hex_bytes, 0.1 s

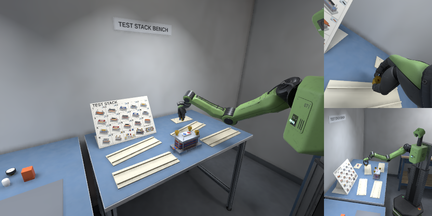R 161 447 1068, 11 99 2, -30 1 95, 19, tips 15 30 124, 24 63 125, 6 65 125, -10 43 56. Base. Camera 559, 0 32 95, 100 -1 0

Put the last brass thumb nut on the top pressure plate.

8A171079D7E2804742F3F800800800800800800800800800800800800800800800
